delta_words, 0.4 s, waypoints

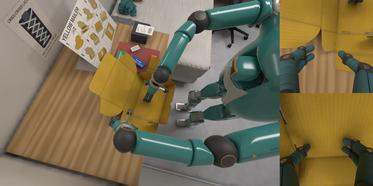R 86 721 266, -14 99 2, -30 -2 -95, 78, tips 0 -48 146, 12 47 147, -12 46 146. L -49 631 72, -10 94 31, 94 20 -29, 57, tips 0 37 145, 12 -36 147, -12 -37 147. Base. Camera 741, 5 94 34, 100 -5 0

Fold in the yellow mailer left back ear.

R down 14 away 1 tipaway 0 open 1t500503501i500507501m500500500 L right 1 down 73 away 3 tipleft 1 close 3t500497500i500503500m500503500 B500500500
